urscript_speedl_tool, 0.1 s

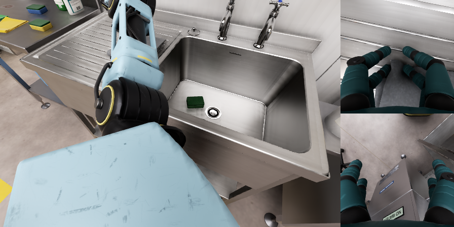R 427 269 -177, 0 100 0, -34 0 94, 112, tips 19 -66 131, 19 66 131, -19 66 131, -19 -66 131. L -189 378 826, 15 76 63, 98 -1 -22, 18, tips 19 16 131, 19 -18 131, -19 -18 131, -19 19 131. Camera 1302, 0 80 60, 100 0 0

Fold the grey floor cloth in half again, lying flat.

speedl(in_tool([0.000, 0.000, 0.000, 0.00, 0.00, 0.00]), a=5) # right
rq_move(0) # right
set_thumb([0.000, 0.000, 0.000]) # right
set_index([0.000, 0.000, 0.000]) # right
set_middle([0.000, 0.000, 0.000]) # right
set_ring([0.000, 0.000, 0.000]) # right
speedl(in_tool([-0.006, 0.006, 0.008, 0.00, 0.00, 0.00]), a=5) # left
rq_move(235) # left
set_thumb([0.000, -0.018, 0.000]) # left
set_index([0.000, 0.016, 0.000]) # left
set_middle([0.000, 0.016, 0.000]) # left
set_ring([0.000, -0.012, -0.001]) # left
